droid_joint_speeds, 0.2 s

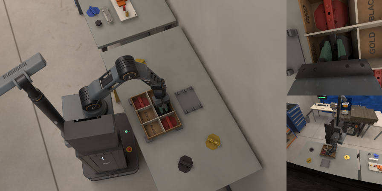R joints 83 37 118 -63 40 -40, 2 -416 35, -57 -13 -81, -22 98 -1, 20. Torso joints 533. Base. Camera -542 -162 1613, 38 -8 -92, -18 -98 2

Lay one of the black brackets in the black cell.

[0.01, 0.05, -0.02, -0.04, -0.02, 0.03, 1.00, 0.000, 0.000, 0.000, 0.00]
